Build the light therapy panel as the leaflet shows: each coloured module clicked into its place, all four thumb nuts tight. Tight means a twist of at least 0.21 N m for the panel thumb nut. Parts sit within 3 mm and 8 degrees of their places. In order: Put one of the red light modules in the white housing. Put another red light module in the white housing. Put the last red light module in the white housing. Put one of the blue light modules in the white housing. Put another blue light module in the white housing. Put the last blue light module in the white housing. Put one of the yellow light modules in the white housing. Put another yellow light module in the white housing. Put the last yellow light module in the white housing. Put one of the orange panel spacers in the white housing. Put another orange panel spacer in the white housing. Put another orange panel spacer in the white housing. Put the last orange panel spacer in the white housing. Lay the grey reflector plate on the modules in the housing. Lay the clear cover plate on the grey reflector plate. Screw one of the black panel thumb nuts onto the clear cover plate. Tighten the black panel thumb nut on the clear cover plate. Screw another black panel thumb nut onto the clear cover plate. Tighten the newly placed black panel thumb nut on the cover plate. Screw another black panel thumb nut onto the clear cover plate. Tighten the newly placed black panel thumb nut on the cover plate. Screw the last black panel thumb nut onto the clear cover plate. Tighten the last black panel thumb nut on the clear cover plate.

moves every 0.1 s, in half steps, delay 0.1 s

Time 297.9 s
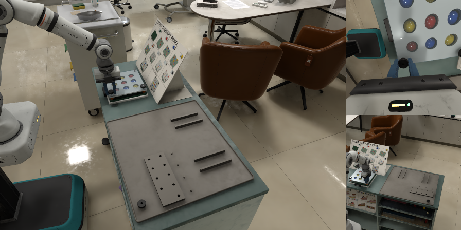C542 R430681490500600501598500519025e355571460

R498500500500612500500
R496500500500610500500
R496500500500610502500
R496500502500610500500
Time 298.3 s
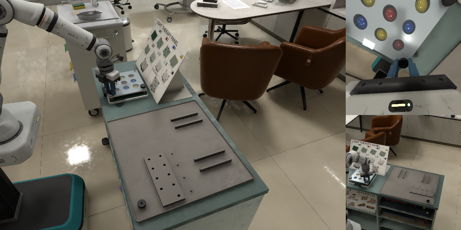C542 R428682487501600501580500440025e355571460

R496500502500612500500
R496500502502612500500
R496500502502610500500
R496500502502610502500
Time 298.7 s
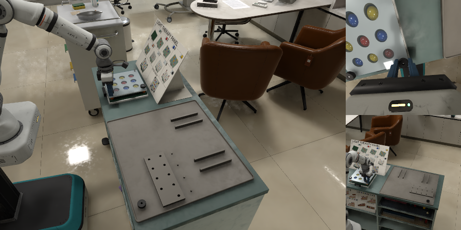C542 R424682486502600500509500400025e354571460

R496500502502612502500
R496500502500612500500
R496500504502610500500
R496500504502610500500
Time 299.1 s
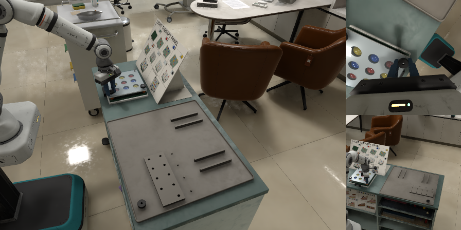C542 R422682489502600499425500434025e354571460

R496500504502612500500
R498500502502612500500
R498500502502610500500
R498500500502610500500
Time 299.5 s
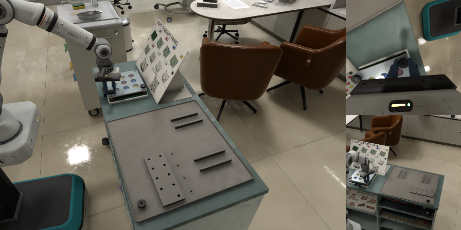C542 R422682492500600498400500501025e355571460

R498498502500610500500
R496498502500604500500
R496498502500566500500
hold
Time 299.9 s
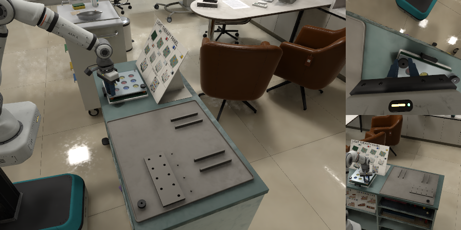C542 R424682494499600499437500577025e355571460

hold
hold
R498498502500500500514
R498498502500500500511
hold
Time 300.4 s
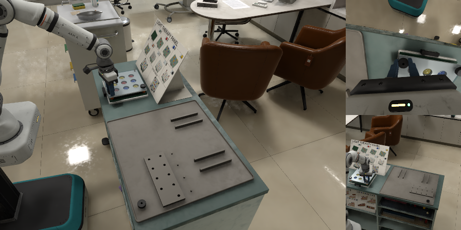C542 R424682494499600499440500580025e355571460

hold
R500500498500474500500
R500500500500430500500
R500500500500400500500
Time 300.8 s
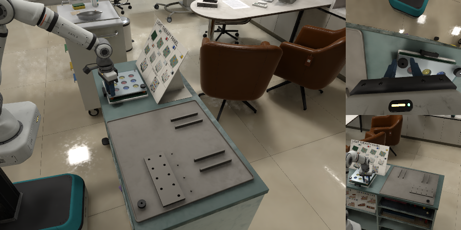C542 R424682494499600499434500575036e355571460

R500500498500390500500
R498500498500388500500
R498498498500388500500
R500498500500388500500
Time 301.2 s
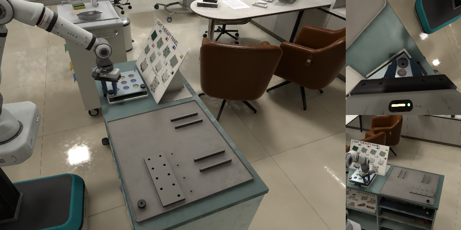C542 R421682492500600498400500506036e354571460

R500500500500390500500
R500500502500390500500
R500498502500388500500
R502498500500388502500
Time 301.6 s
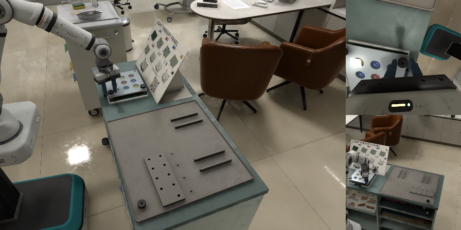C542 R421682489502600499429501430036e354571460

R500500498500390502500
R500500498500390500500
R500498498500388500500
R500498498500388500500
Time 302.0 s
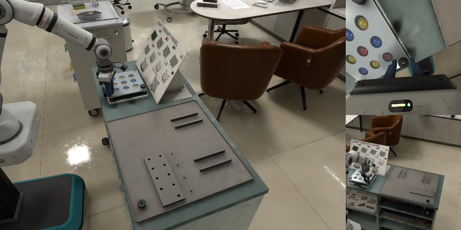C542 R424681486501600501515500401036e355571459

R500500500500390500500
R500500502500390500500
R500498502500388500500
R500498500500388500500
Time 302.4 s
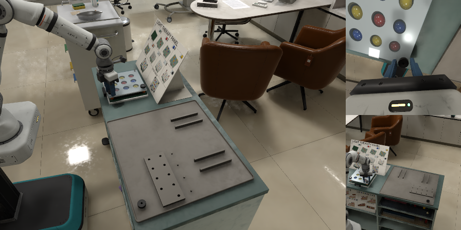C542 R427681487500600501577501436036e355571460

R500498500500390500500
R500498500500390500500
R500498500500388500500
R500498500500388500500
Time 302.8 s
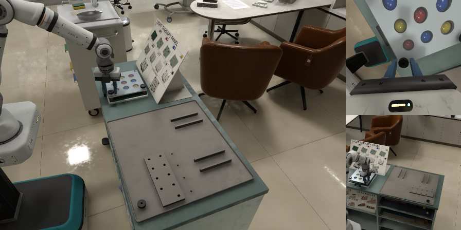C542 R430681490499600501597501525036e355571460

R498500500500390500500
R498500502500390500500
R500500502502390500500
R500500500502414500500
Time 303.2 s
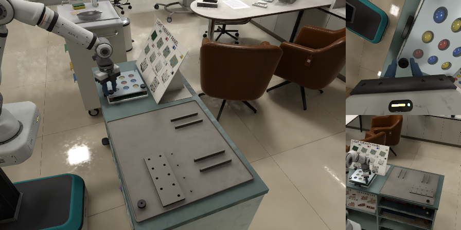C542 R429681493498600500555501583036e355571460

R500500498500458500500
hold
hold
hold
